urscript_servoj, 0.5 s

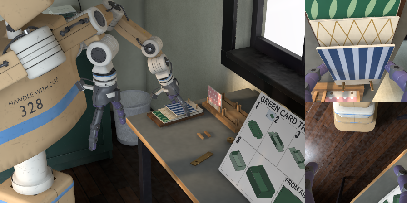R joints 122 -13 -89 90 -84 30 105, 283 22 313, 0 0 -100, 0 100 0, 126, tips 0 -74 146, 0 74 147. L joints 102 111 -137 95 -33 -22 34, 176 701 32, 24 34 -91, -83 56 0, 93, tips 0 56 146, 0 -54 147. Torso joints 517. Base. Camera 951 -944 1015, -43 78 -46, 88 47 -2
servoj([2.1326, -0.2182, -1.5532, 1.5703, -1.4574, 0.5304, 1.8242]) # right
rq_move(0) # right
set_thumb([0.000, -0.074, 0.146]) # right
set_index([0.000, 0.074, 0.147]) # right
servoj([1.7809, 1.9380, -2.3886, 1.6623, -0.5821, -0.3841, 0.5988]) # left
rq_move(66) # left
set_thumb([0.000, 0.056, 0.146]) # left
set_index([0.000, -0.054, 0.147]) # left
set_torso([0.517])
set_base([0.000, 0.000, 0.0000])

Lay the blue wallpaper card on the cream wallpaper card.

servoj([1.7760, 1.9278, -2.3675, 1.6509, -0.6198, -0.3686, 0.6087]) # left
rq_move(91) # left
set_thumb([0.000, 0.057, 0.146]) # left
set_index([0.000, -0.055, 0.147]) # left
set_base([0.000, 0.000, -0.0003])
